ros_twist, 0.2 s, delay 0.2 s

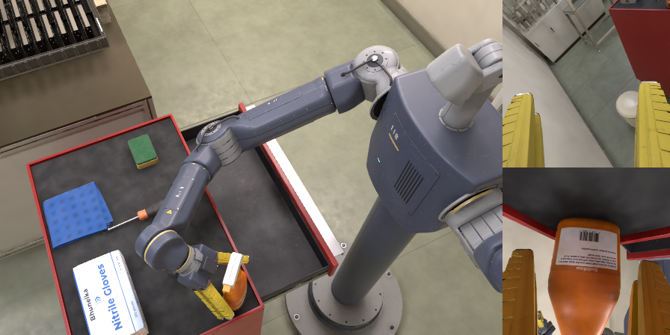R 536 69 1016, -58 42 -69, -59 -81 0, 110. L 258 581 1205, 89 -24 -39, -41 -80 -43, 110. Camera 630 376 2095, -20 -49 -85, -93 36 1

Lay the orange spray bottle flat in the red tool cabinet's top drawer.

right_twist: {linear: {x: 0.000, y: 0.000, z: 0.000}, angular: {x: 0.00, y: 0.00, z: 0.00}}
right_gripper: {position: 0.056}
left_twist: {linear: {x: 0.000, y: 0.000, z: 0.000}, angular: {x: 0.00, y: 0.00, z: 0.00}}
left_gripper: {position: 0.110}
